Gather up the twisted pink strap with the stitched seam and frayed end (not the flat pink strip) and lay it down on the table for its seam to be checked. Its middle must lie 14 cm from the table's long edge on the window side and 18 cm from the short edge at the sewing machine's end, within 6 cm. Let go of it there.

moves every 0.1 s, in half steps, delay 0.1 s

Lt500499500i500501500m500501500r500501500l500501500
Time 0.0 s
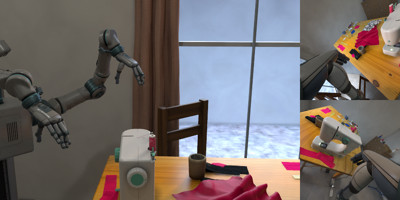C515 R418611542500600500594500465093t515490622i521603619m504605623r487605619l472601598e316562586 L475586659500600500406500535093t515510622i521397619m504395623r487394619l472398598e428607715

L495504491t500496501i500502501
L487510475500498500500t500491502i500504502m500503501r500502500l500501501
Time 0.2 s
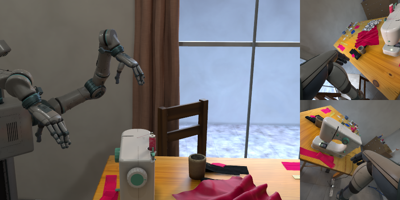C515 R418611542500600500594500465093t515490622i521603619m504605623r487605619l472601598e316562586 L475586659500600500406500535093t515509622i521397619m504395623r487395619l472399599e428607715

L483516462500496500500t500496501i500501501m500501501
L477520455500494500500t500489501i500505501m500503500r500503500l500501501e506500490
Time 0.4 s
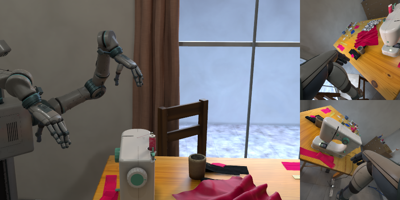C515 R418611542500600500594500465093t515490622i521603619m504605623r487605619l472601598e316562586 L473588656500600500406500534091t515504623i521399620m504397623r487396619l472399599e428607715

L474524448500494500500t500500499i500502501m500500499r500502500
L474528439500494500500t500491501i500506502m500503500r500502500l500502501
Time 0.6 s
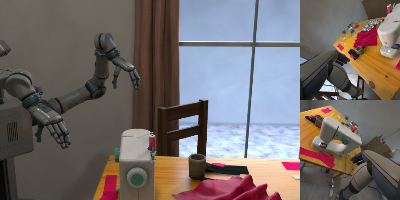C515 R418611542500600500594500465093t515490622i521603619m504605623r487605619l472601598e316562586 L472589652500600500405500532088t515502624i521400620m504397624r488397619l472400599e429607714

L472532436500494500500t500501499i500499500m500501500
L470534432498492501500t500489500i500504501m500505500r500502500l500502501
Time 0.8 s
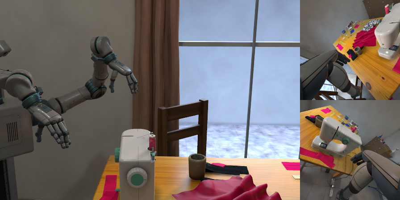C515 R418611542500600500594500465093t515490622i521603619m504605623r487605619l472601598e316562586 L469592645500600500405500530084t515500623i521403621m504398623r488399620l472401600e429606713

L470538428498492501500t500504499i500499500m500500499
L468540429500492500500t500506499m500500499l500498499
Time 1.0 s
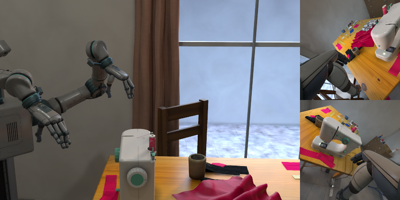C515 R418611542500600500594500465093t515490622i521603619m504605623r487605619l472601598e316562586 L465597636500600500403500526077t515494623i521404621m504401623r488400620l472402600e430604711

L472542431500490500500m500501500r500502500l500501501
L474548430500490500500t500503499i500501500r500501500l500499500e510482466
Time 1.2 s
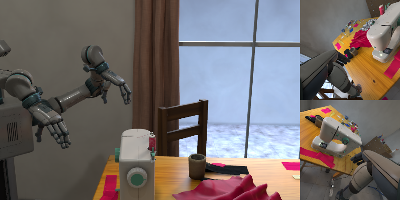C515 R418611542500600500594500465093t515490622i521603619m504605623r487605619l472601598e316562586 L461602628500600500403500523083t515500623i521404621m504400622r488401620l472401600e430602709

L479550432498490501500t500498500r500502500l500503502
L479556432498490501500t500490500i500505501m500503500r500503500l500503502
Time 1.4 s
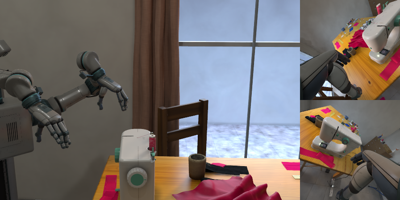C515 R418611542500600500594500465093t515490622i521603619m504605623r487605619l472601598e316562586 L459607621500600500402500519084t515502622i521404621m504402623r488402620l472402600e431599705

L480560434500490500500t500492500i500503501m500505500
L482562437500490500500t500500499i500501501m500504500r500503500l500503501
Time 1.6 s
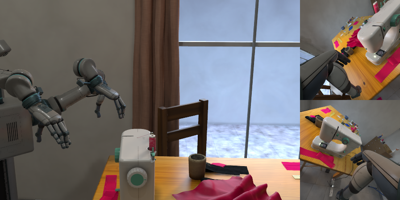C515 R418611542500600500594500465093t515490622i521603619m504605623r487605619l472601598e316562586 L457613614500600500401500515076t515496622i521407622m504404623r488404620l472404602e432597701

L484562441498490501500m500502500
L486562446497492499500t500503500i500501500m500501500r500501500l500499500e510496457
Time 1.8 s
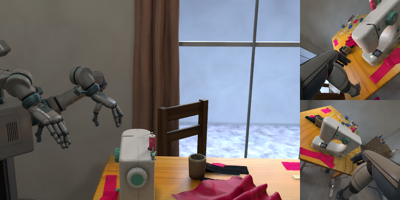C515 R418611542500600500594500465093t515490622i521603619m504605623r487605619l472601598e316562586 L455620607500600501401500512074t515496622i521407622m504406623r488405620l472406602e433595696

L490564449499492498500t500498500r500502500l500501501e511500454
L494564454500492500500t500491501i500504501m500503500r500503500l500502501e508500453
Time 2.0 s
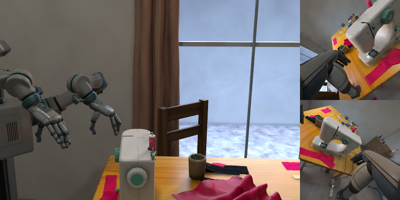C515 R418611542500600500594500465093t515490622i521603619m504605623r487605619l472601598e316562586 L454625602500600500400500509076t515498622i521407622m504407623r488406620l472406602e434594691

L498564456498490501500t500497500m500502500e507502456
L501560462498490501500t500501500i500502500r500501500l500501500e507504461
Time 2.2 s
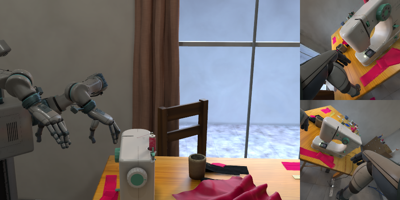C515 R418611542500600500594500465093t515490622i521603619m504605623r487605619l472601598e316562586 L453632597500600501400500506072t515495622i521409622m504407623r488407620l472407603e434594686

L503556467500492500500t500501500i500502500r500502500l500502501e506506463
L505554470500494500500t500495500i500505501m500502500r500503500l500502501
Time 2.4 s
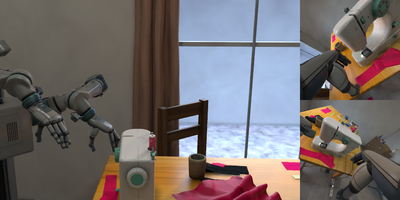C515 R418611542500600500594500465093t515490622i521603619m504605623r487605619l472601598e316562586 L453640592500600500400500501070t515494622i521411623m504409623r488409620l472408603e435594681

L505552475499494498500t500497500i500502500l500502501
L504546478497494499500t500489499i500506501m500505500r500502500l500502501
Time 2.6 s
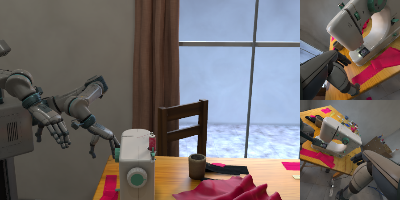C515 R418611542500600500594500465093t515490622i521603619m504605623r487605619l472601598e316562586 L454646589500600500400500499065t515491622i521414623m504410623r488411620l472410604e436595677

L504540482498494501500t500499500i500501500m500501500
L503534487500496500500t500491499i500505500m500503500
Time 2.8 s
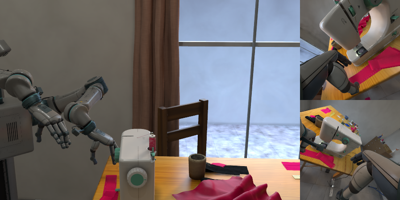C515 R418611542500600500594500465093t515490622i521603619m504605623r487605619l472601598e316562586 L454651586500600500400500497058t515487622i521416623m504412623r488411620l472411604e436596674

L502524490t500501500i500498500
L500510496t500506500i500496499m500501500e504510496
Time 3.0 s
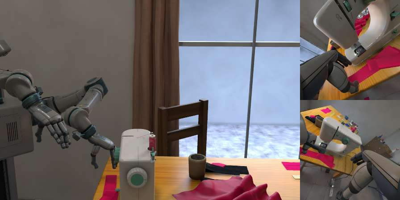C515 R418611542500600500594500465093t515490622i521603619m504605623r487605619l472601598e316562586 L455654585500600500400500495054t515485622i521418623m504413623r488412620l472411604e436596672

hold
hold
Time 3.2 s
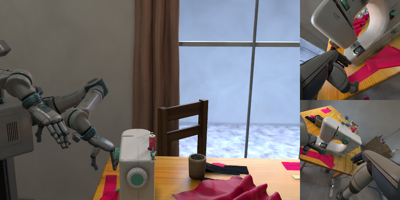C515 R418611542500600500594500465093t515490622i521603619m504605623r487605619l472601598e316562586 L455655585500600500400500495060t515489622i521414623m504414623r488412620l472411604e437597671

L501500502
L503504510
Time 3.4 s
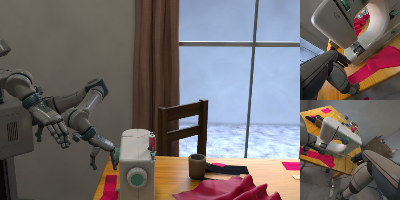C515 R418611542500600500594500465093t515490622i521603619m504605623r487605619l472601598e316562586 L455655585500600500400500495063t515492622i521413623m504413623r488412620l472411604e437598671

L504508521
L506512530
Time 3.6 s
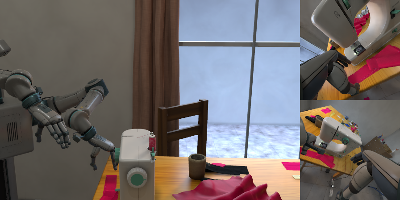C515 R418611542500600500594500465093t515490622i521603619m504605623r487605619l472601598e316562586 L455656586500600500400500496064t515492622i521413623m504413623r488412620l472411604e437598672

L506516535
L507522537
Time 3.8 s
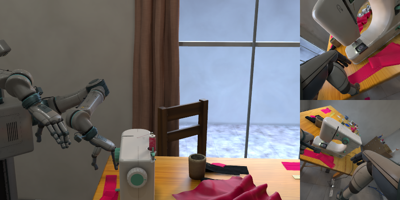C515 R418611542500600500594500465093t515490622i521603619m504605623r487605619l472601598e316562586 L456657590500600500400500496064t515492622i521413623m504413623r488412620l472411604e437599675

L506526535
L505528533
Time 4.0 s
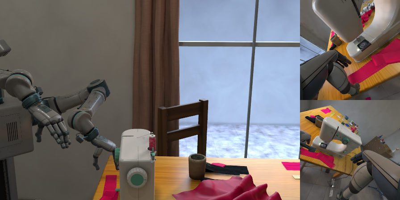C515 R418611542500600500594500465093t515490622i521603619m504605623r487605619l472601598e316562586 L456660594500600500400500496064t515492622i521413623m504413623r488412620l472411604e438600679

L505530531
L505532527
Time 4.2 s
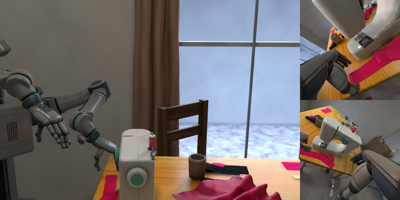C515 R418611542500600500594500465093t515490622i521603619m504605623r487605619l472601598e316562586 L457663597500600500400500496064t515492622i521413623m504413623r488412620l472411604e438602683

L505532522e505524522
L502534517
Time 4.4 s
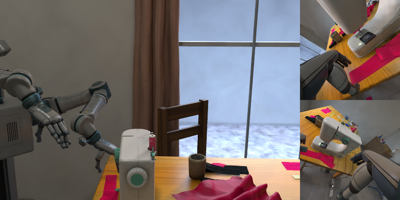C515 R418611542500600500594500465093t515490622i521603619m504605623r487605619l472601598e316562586 L457665599500600500400500496064t515492622i521413623m504413623r488412620l472411604e439604686

L502530513
L501524506
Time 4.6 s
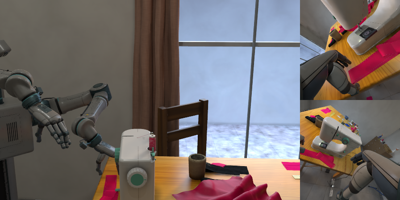C515 R418611542500600500594500465093t515490622i521603619m504605623r487605619l472601598e316562586 L458669601500600500400500496064t515492622i521413623m504413623r488412620l472411604e439607687

L502520504
hold
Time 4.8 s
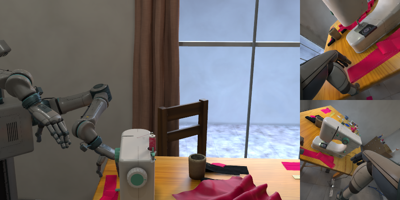C515 R418611542500600500594500465093t515490622i521603619m504605623r487605619l472601598e316562586 L458672602500600500400500496064t515492622i521413623m504413623r488412620l472411604e439608688

L500504500
hold
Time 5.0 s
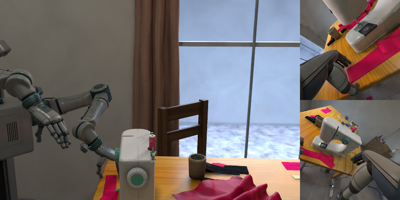C515 R418611542500600500594500465093t515490622i521603619m504605623r487605619l472601598e316562586 L458673602500600500400500496064t515492622i521413623m504413623r488412620l472411604e440608688

hold
L501504502499500498500
L503508501500500496500t500494500i500504500m500506500r500505500l500505502
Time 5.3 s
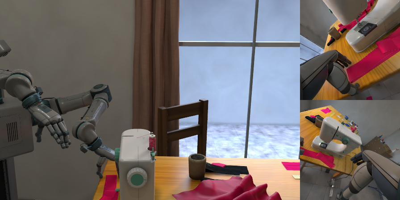C515 R418611542500600500594500465093t515490622i521603619m504605623r487605619l472601598e316562586 L458673602500600500400500496064t515492622i521413623m504413623r488412620l472411604e440608688

L503508501t500488500i500510500m500512500r500511500l500511503
Li500510500m500512500r500511500l500511503
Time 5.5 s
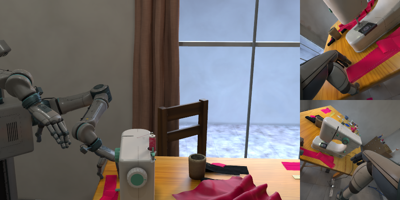C515 R418611542500600500594500465093t515490622i521603619m504605623r487605619l472601598e316562586 L458674603501600500400501496062t515491622i521414623m504414623r488413620l472412605e440608688

L500502500i500509500m500511500r500512500l500511502
Lt500495500i500509500m500505500r500505500l500505501
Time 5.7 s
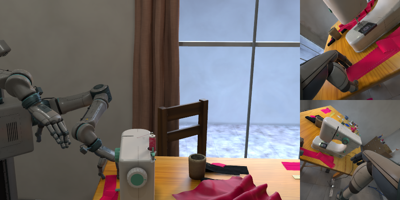C515 R418611542500600500594500465093t515490622i521603619m504605623r487605619l472601598e316562586 L458674602502600500400502496044t515483622i521423623m504425623r488422620l472422607e440608688

Lt500495500m500504500r500505500l500504500
Lt500494500
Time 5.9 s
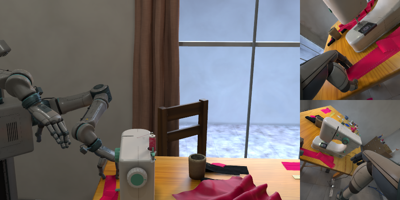C515 R418611542500600500594500465093t515490622i521603619m504605623r487605619l472601598e316562586 L458674602502600500400502496038t515481622i521428623m504429623r488427620l472426608e440608688

Lt500498499i500506499m500503499r500510500l500508500
Lt501485495i500514497m500509498r500511500l500510500
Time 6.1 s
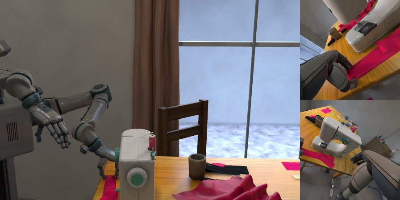C515 R418611542500600500594500465093t515490622i521603619m504605623r487605619l472601598e316562586 L458674602502600500400502496035t515479622i521430623m504430623r488428620l472427608e440608688

Lt502477492i499518496m500511497r500510500l500509500
Lt502478493i499514497m500509498
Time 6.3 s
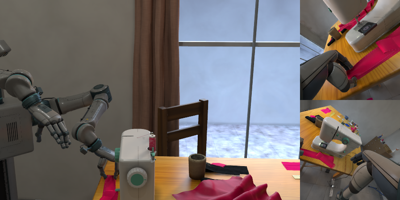C515 R418611542500600500594500465093t515490622i521603619m504605623r487605619l472601598e316562586 L458674602502600500400502496027t515476621i521436622m504433622r488435620l472433608e440608688

Lt502484494i499511497m500507498r500504500l500504500
Lt501490496i500509497m500506499r500504500l500505500
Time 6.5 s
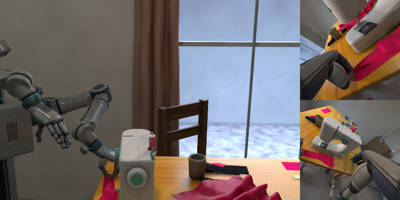C515 R418611542500600500594500465093t515490622i521603619m504605623r487605619l472601598e316562586 L458674602502600500400502496002t517460616i520446620m504440620r488440620l472437608e440608688

Lt501489496i500511497m500506500r500505500l500505500
Lt502488495i500512496m500505500r500505500l500505500
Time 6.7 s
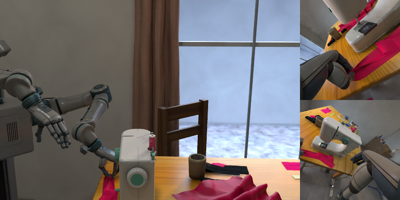C515 R418611542500600500594500465093t515490622i521603619m504605623r487605619l472601598e316562586 L458674602502600500400502496000t516459616i520446621m504445620r488443620l472441608e440608687

Lt502487494i499513495m500505499r500505500l500504499
Lt502483493i499516493m500508498r500507500l500507499
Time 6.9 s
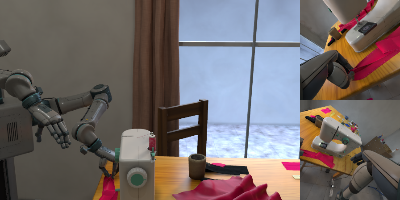C515 R418611542500600500594500465093t515490622i521603619m504605623r487605619l472601598e316562586 L458674602502600500400502496000t516459617i521446621m504447620r488446620l472444607e440608687

Li499517493
Li500517493
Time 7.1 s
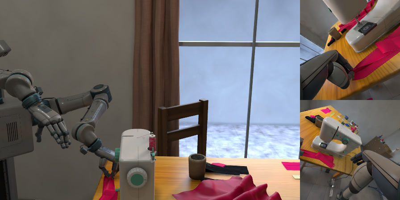C515 R418611542500600500594500465093t515490622i521603619m504605623r487605619l472601598e316562586 L458674602502600500400502496000t516458617i521445621m504449620r488450620l472448607e440608687

Lt501483492i497518492m501507498
Lt501481491i495519491m501508498
hold
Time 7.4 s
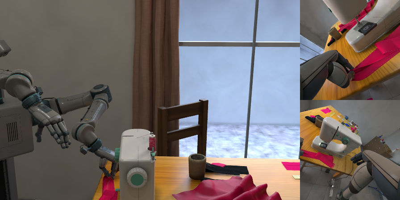C515 R418611542500600500594500465093t515490622i521603619m504605623r487605619l472601598e316562586 L458674602502600500400502496000t516457617i522445621m504450621r488452620l472450606e440608687

hold
hold
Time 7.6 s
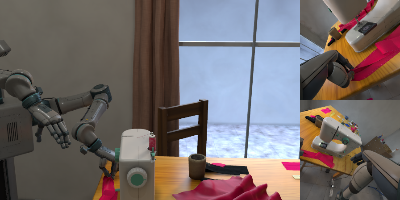C515 R418611542500600500594500465093t515490622i521603619m504605623r487605619l472601598e316562586 L458674602502600500400502496000t517457617i523445621m504451622r488452620l472450606e440608687

L500498500
L500492500
L501484502
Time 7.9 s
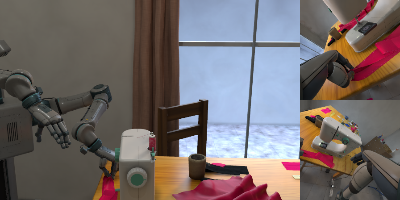C515 R418611542500600500594500465093t515490622i521603619m504605623r487605619l472601598e316562586 L458674602502600500400502496000t517456617i523445621m504451622r488452620l472450606e440608688

L501476502499500498500
L501470502
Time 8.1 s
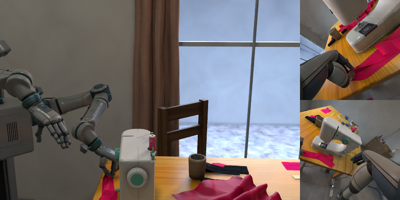C515 R418611542500600500594500465093t515490622i521603619m504605623r487605619l472601598e316562586 L458673603502600500400502496000t517456617i523445621m504451622r488452620l472450606e439608688

L502464499
L502460499501500497500
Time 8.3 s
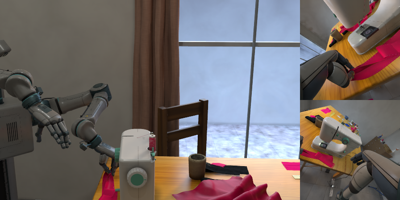C515 R418611542500600500594500465093t515490622i521603619m504605623r487605619l472601598e316562586 L458669603503600499400503496000t517456617i523445621m504451622r488452620l472450606e439607689

L503454501e496492502
L504450503501500497500e496492506
